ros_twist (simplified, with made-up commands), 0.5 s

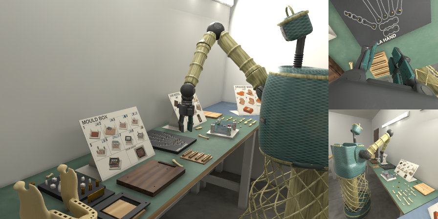R 569 -225 999, 0 0 -100, -97 -25 0, 42. Base. Camera 892 1395 1487, -11 -97 -22, -99 11 4

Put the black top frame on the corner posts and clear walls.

twist: {linear: {x: 0.000, y: 0.000, z: 0.000}, angular: {x: 0.00, y: 0.00, z: 0.00}}
gripper: {position: 0.042}
cmd_vel: {linear: {x: 0.000, y: 0.000}, angular: {z: 0.629}}
